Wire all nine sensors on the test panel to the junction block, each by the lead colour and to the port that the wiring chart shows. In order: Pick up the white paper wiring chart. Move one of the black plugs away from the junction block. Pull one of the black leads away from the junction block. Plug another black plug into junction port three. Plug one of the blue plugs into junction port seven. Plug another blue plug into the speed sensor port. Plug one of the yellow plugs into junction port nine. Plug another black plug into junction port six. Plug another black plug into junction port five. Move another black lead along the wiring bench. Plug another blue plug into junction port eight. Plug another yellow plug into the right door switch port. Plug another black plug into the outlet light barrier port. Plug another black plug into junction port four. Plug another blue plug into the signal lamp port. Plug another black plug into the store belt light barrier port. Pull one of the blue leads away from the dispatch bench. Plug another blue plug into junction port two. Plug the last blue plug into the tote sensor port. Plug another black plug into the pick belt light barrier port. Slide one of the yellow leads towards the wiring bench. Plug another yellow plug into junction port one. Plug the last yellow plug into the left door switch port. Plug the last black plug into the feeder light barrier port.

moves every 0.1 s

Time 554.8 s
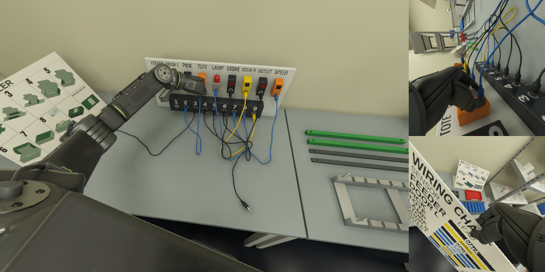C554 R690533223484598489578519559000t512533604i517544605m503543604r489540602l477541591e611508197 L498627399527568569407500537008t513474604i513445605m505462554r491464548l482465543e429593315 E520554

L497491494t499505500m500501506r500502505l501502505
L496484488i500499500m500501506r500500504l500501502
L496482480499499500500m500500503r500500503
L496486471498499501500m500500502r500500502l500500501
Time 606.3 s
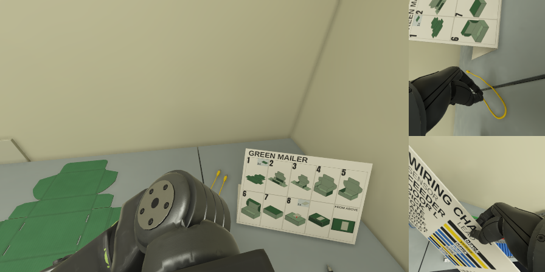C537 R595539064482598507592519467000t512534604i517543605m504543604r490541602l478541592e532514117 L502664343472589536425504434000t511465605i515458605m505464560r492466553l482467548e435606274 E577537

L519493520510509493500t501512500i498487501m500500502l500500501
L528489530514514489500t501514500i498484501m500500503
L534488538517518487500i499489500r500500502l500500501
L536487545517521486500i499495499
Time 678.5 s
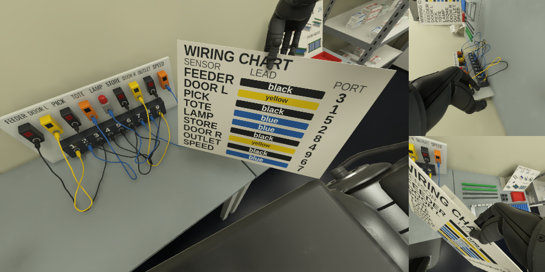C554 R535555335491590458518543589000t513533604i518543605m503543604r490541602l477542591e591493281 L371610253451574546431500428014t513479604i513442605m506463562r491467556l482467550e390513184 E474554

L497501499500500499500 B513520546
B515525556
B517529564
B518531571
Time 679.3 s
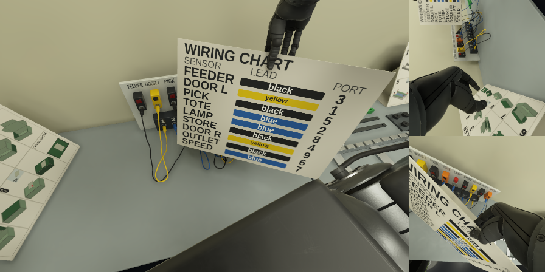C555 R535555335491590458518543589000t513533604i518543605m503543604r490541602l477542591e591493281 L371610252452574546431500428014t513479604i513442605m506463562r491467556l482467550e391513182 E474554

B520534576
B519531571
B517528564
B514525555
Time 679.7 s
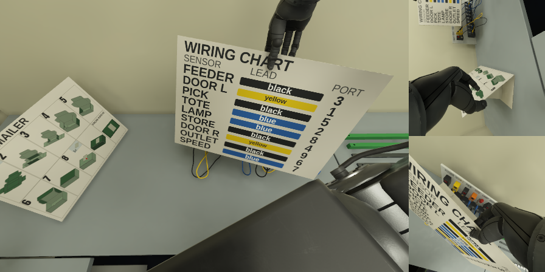C554 R535555334491590458518543589000t513533604i518543605m503543604r489542602l477542591e592493281 L372611252452574546431500428014t513479604i513442605m506463562r491467556l482467550e392513182 E474554

B512521546
B510515535
B507510523
B503505511
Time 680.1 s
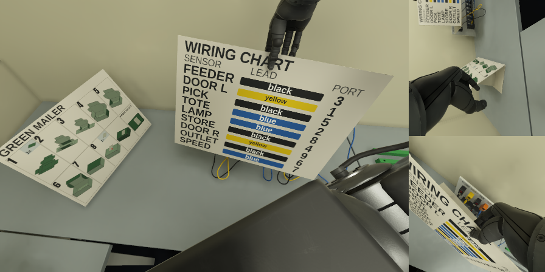C554 R536555335491590458518543589000t513533604i518543605m503543604r489542602l477542591e592493282 L372611253452574547431501428014t513479604i513442605m506463562r491467556l482467550e393513183 E474554

hold
hold
hold
hold
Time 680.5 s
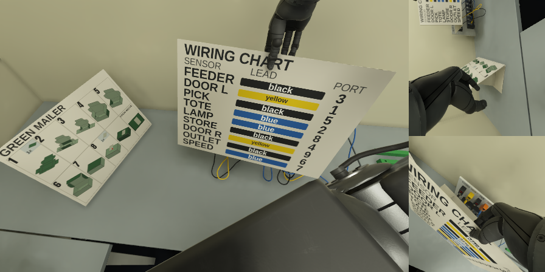C554 R535555335491590458518543589000t513533604i518543605m503543604r490541602l477542591e590493282 L371610253452574546431500428014t513479604i513442605m506463562r491467556l482467550e391513183 E474554

hold
R489504495499499500500
R478511490497499500500e491499515
R464519485495498501500e484501527
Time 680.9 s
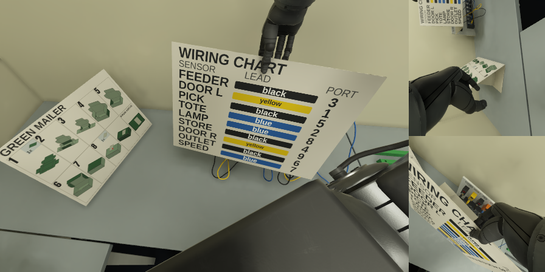C554 R532556334492590457517544588000t513533604i518543605m503543604r489541602l477542591e589492283 L371610253452574546431500428014t513479604i513442605m506463562r491467556l482467550e391513183 E474554

R453526483494497501500e479506539
R448534487495496501500e474511549
R449540493496496501500t503531482m500495497r501498499e471518554
R461546501e477526553
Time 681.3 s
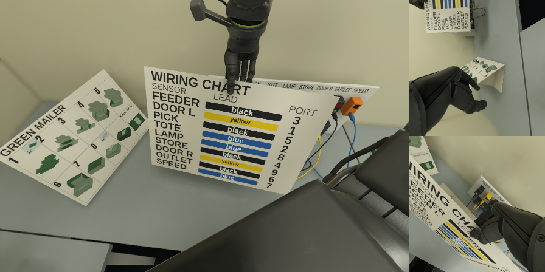C554 R514569330494587451513549586000t513533604i518543605m503543604r490542602l477542591e581495298 L371611253452574546431500428014t513479604i513442605m506463562r491467556l482467550e391513183 E474554

R476550507e485533547
R491553512e493535539
R500554513500500502500e496535533
R503550512e498534528
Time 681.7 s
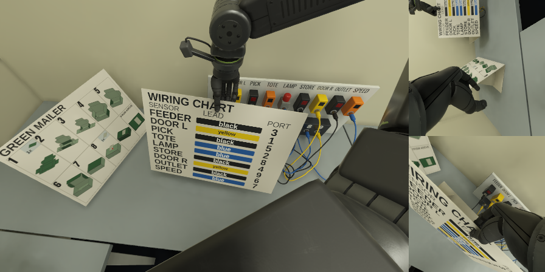C554 R509587333494587450512550586000t513533604i518543605m503543604r490542602l477542591e577505312 L371610252452574546431500428014t513479604i513442605m506463562r491467556l482467550e392513182 E474554

R503545510500500501500e497529523
R502535507e495520516
R502528504
R502522501
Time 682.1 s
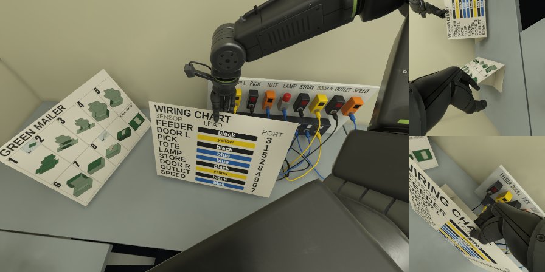C554 R510598336494586450512550585000t513533604i518543605m503543603r490542602l477542591e575513319 L371610252452574546431500428014t513479604i513442605m506463562r491467556l482467550e392513182 E474554

R502519500
R502517502
R503514506m501496498r500499499
R503512510
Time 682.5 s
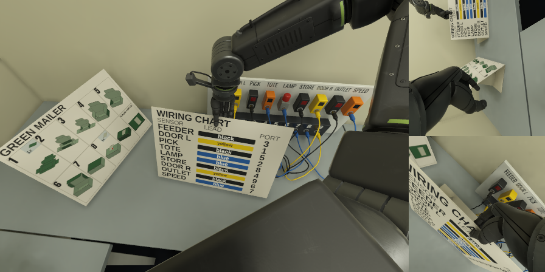C554 R510605337493587450512550586000t513533604i518543605m503543603r490542602l477542591e573515321 L371610253452574546431500428014t513479604i513442605m506463562r491467556l482467550e392513183 E474554

R503509513
R503507514
R503506514
hold
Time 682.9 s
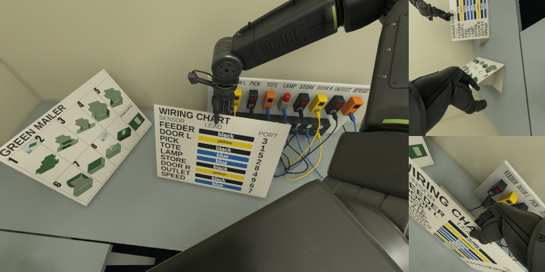C554 R511607342493586450512550586000t513533604i518543605m503543603r490542601l477542591e573517323 L371610253452574546431500428014t513479604i513442605m506463562r491467556l482467550e392513183 E474554

R502502505
hold
hold
hold
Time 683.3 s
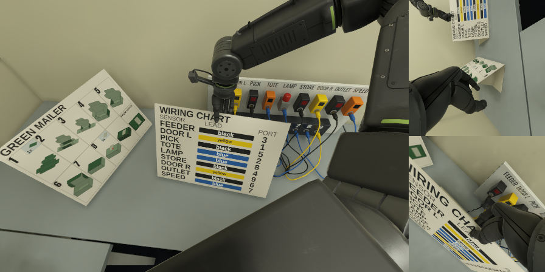C554 R511608343493587450512550586000t513533604i518543605m503543603r490542601l477542591e573518323 L371610253452574546431500428014t513479604i513442605m506463562r491467556l482467550e392513183 E474554

R502502500
R502503502
R502504504
R503505505
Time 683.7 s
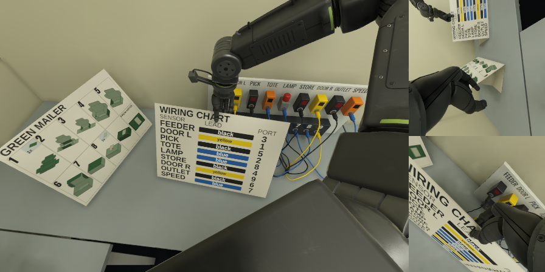C554 R511608344493587450512550586000t513533604i518543605m503543603r490542601l477542591e572518324 L371610253452574546431500428014t513479604i513442605m506463562r491467556l482467550e392513183 E474554

R503505505
R502500499
R502500496r500499500
hold
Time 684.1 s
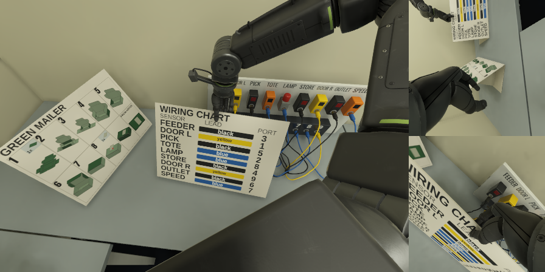C554 R511608345493587450512550586000t513533604i518543605m503543603r490542602l477542591e572518323 L371610253452574546431500428014t513479604i513442605m506463562r491467556l482467550e392513183 E474554

hold
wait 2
R502499500
hold
hold
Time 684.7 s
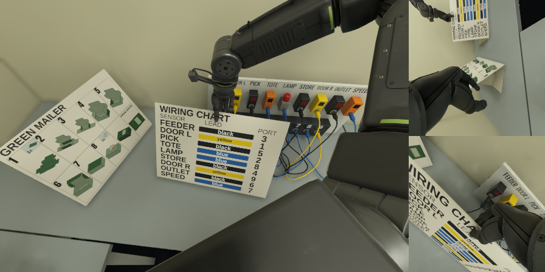C554 R511608344493587450512550586000t513533604i518543605m503543603r490543602l477542591e572518323 L371610253452574546431500428014t513479604i513442605m506463562r491467556l482467550e392513183 E474554

hold
R501500499
R501499499
hold
R502499500
hold
hold
R501499499
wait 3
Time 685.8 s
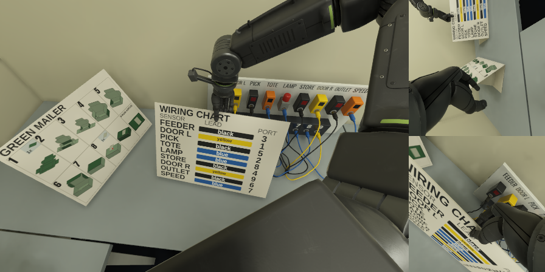C554 R511607344493587450512550586000t513533604i518543605m503543603r490543602l477542591e572518323 L371610253452574546431500428014t513479604i513442605m506463562r491467556l482467550e392513182 E474554

Rt502529485i498480489
Rt501514495i499491496m500498500r500499500
Rt500499500i501500500m500501500r500501500
Ri500501500l500501500
Rt500499500i500501500m500502500r500502500l500502500
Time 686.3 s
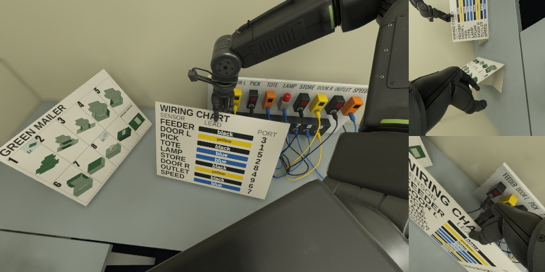C554 R511607344493587450512550586001t513531604i518545605m503544604r490543602l477542591e572518323 L371610253452574546431500428014t513479604i513442605m506463562r491467556l482467550e392513182 E474554

Rt500499500i500502500m500503500r500503500l500503500
R501500499t500497499i500503499m500504500r500505500l499505500
Rt500490500i500510500m500510501r500512500l499513501
Rt499483499i500516500m500515501r500515500l499516501
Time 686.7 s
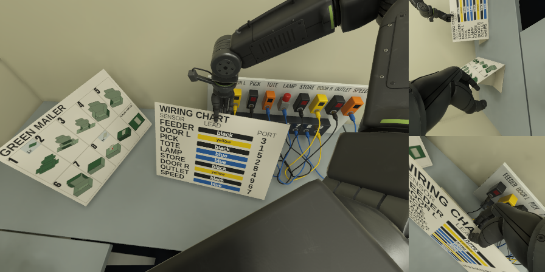C554 R511607344493587450512550586014t513525604i518551605m503552604r490552602l476552592e572518323 L371610253452574546431500428014t513479604i513442605m506463562r491467556l482467550e392513182 E474554

Rt500484500i500517501m500516501r500512500l500518501
Rt500491500r500510500
Ri499505500r500507500l501507500
Rm500502500
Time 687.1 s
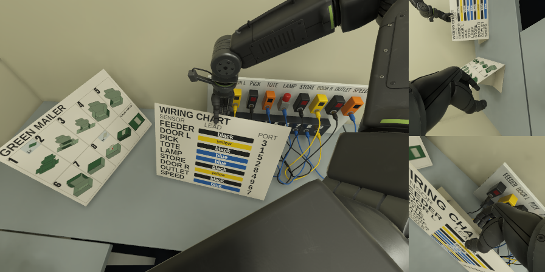C554 R511607344493587450512550586040t513512604i518565605m503565605r490565602l477567592e572518323 L371610253452574546431500428014t513479604i513442605m506463562r491467556l482467550e392513182 E474554

hold
hold
R502495502
R503489507
R504481511
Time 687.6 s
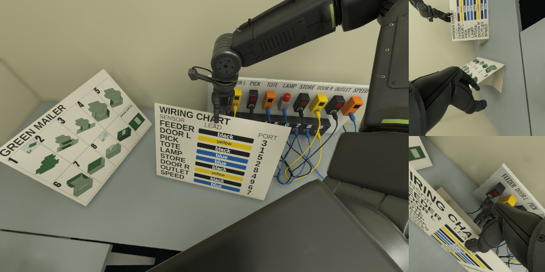C554 R511606345493587450512550586040t513512604i517565605m503565605r490566602l477567592e573518323 L371610253452574546431500428014t513479604i513442605m506463562r491467556l482467550e392513182 E474554

R504475514
R506470514498500500500
R509466511496500501500
R518460505491502501500
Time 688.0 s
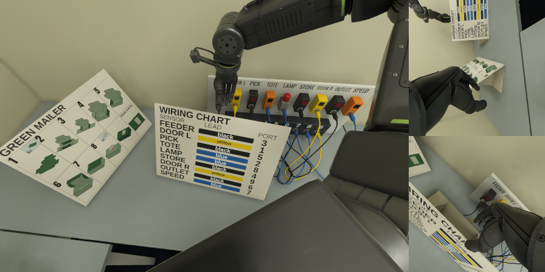C554 R513597350493586449512552585040t513512604i517565605m503566605r490566602l477567592e575516320 L371610252452574546431500428014t513479604i513442605m506463562r491467556l482467550e392513182 E474554

R529454499485504502500e524495484
R540450493481506503500e526488478
R547450488481506504500e525482472
R553455485486507503500e527478464
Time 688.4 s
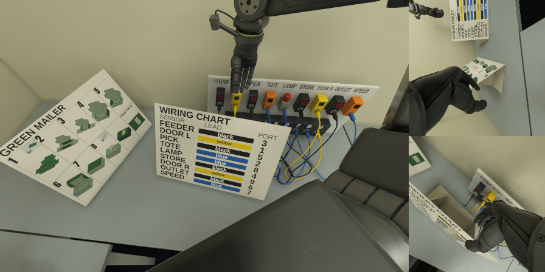C554 R522583349488576437515565575040t513513604i517565605m503566605r490566602l477567592e584513313 L371610252452574546431500428014t513479604i513442605m506463562r491467556l482467550e392513182 E474554

R558463482493508501500e529477456
R562478480504509498500e530475446
R564493478514509494500e529473437
R561508477522509491500e525477434
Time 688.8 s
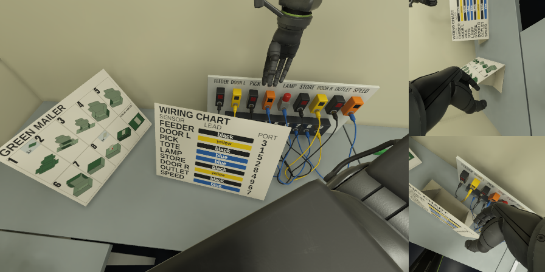C554 R543572342480575437522566572040t513512604i517565605m503566605r490566602l477567592e595505296 L371610253452574546431500428014t513479604i513442605m506463562r491467556l482467550e391513182 E474554

R554518478526508489500e522485438
R541522482525506490500e520496451
R529520486521504491500e514499464
R517514491514502494500
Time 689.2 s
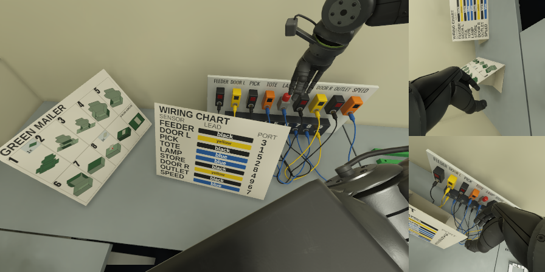C554 R557577338484590460534543584040t513512604i517565605m503566605r490566602l477567592e602502278 L371610253452574547431500428014t513479604i513442605m506463562r491467556l482467550e391513183 E474554

hold
hold
hold
hold
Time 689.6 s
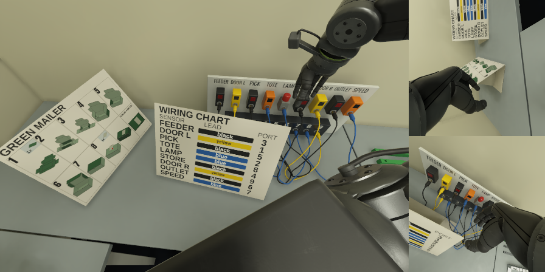C554 R561580336487594468536534587040t513512604i517565605m503566605r490566602l477567592e602501275 L371610253452574546431500428014t513479604i513442605m506463562r491467556l482467550e391513183 E474554

hold
R501500499
hold
hold
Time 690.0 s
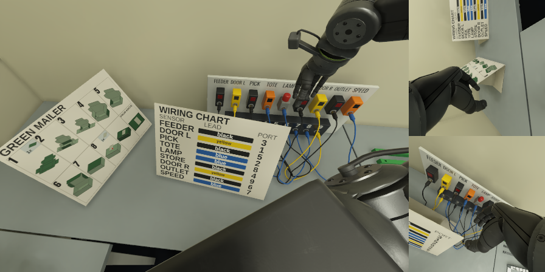C554 R561580336487594468536534587040t513512604i517565605m503566605r490566602l477567592e602501275 L371610253452574546431500428014t513479604i513442605m506463562r491467556l482467550e391513183 E474554

hold
hold
hold
hold
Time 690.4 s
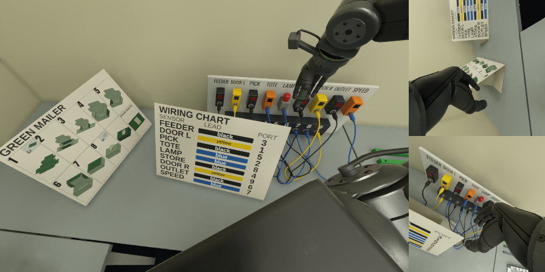C554 R561580336487594468536534587040t513512604i517565605m503566605r490566602l477567592e602501275 L371610253452574546431500428014t513479604i513442605m506463562r491467556l482467550e391513183 E474554

done
